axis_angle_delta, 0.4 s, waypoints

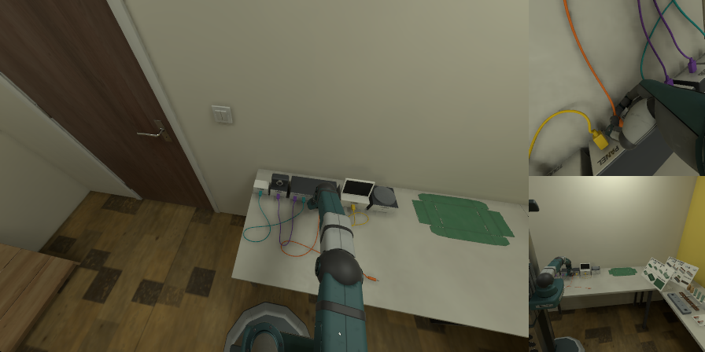R 145 716 26, 59 37 -72, -76 -5 -65, 0, tips 19 35 106, 19 50 107, 7 43 64. Base. Head 100 54. Camera -73 243 878, -10 58 -81, 98 17 0

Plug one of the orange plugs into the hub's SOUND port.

position: 0.0 0.9 0.1; rotation: 0.78 0.04 0.62 0.3; gripper: 0.0; thumb: 0.0 1.0 -0.5; index: 0.2 -1.1 -0.6; middle: 0.0 0.1 -0.1
base: 0.0 0.0 0.0
